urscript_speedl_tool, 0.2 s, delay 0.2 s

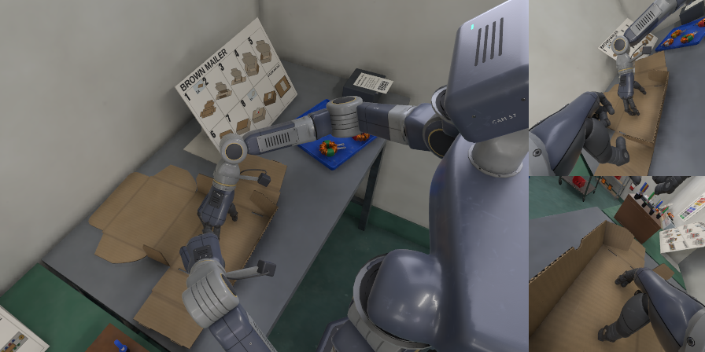R -161 907 596, -1 100 -1, -47 -2 -88, 90, tips 16 -7 124, 23 96 126, 6 100 124, -10 41 65, -21 39 58. L -151 763 427, -7 97 24, 29 25 -92, 29, tips 16 -16 107, 16 -77 108, 6 -44 75, -10 -40 66, -21 -39 59. Base. Camera 922, -4 75 66, 100 6 0

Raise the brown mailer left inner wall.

speedl(in_tool([0.000, 0.000, 0.000, 0.00, 0.00, 0.00]), a=5) # right
rq_move(55) # right
set_thumb([0.000, 0.000, 0.000]) # right
set_index([0.000, 0.000, 0.000]) # right
set_middle([0.000, 0.000, 0.000]) # right
set_ring([0.000, 0.000, 0.000]) # right
set_little([0.000, 0.000, 0.000]) # right
speedl(in_tool([-0.129, 0.151, 0.109, -0.20, -0.07, -0.34]), a=5) # left
rq_move(178) # left
set_thumb([0.000, 0.000, 0.000]) # left
set_index([0.000, 0.000, 0.000]) # left
set_middle([0.000, 0.000, 0.000]) # left
set_ring([0.000, 0.000, 0.000]) # left
set_little([0.000, 0.000, 0.000]) # left
set_base([0.000, 0.000, 0.00])
